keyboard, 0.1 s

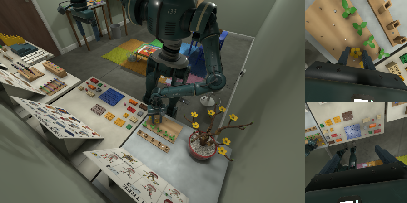R -332 324 741, 0 100 0, -83 0 56, 110. L 32 752 480, 2 98 -20, -99 0 -11, 38. Base. Camera 779, 0 76 65, 100 -1 0

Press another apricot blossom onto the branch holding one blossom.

L> x11
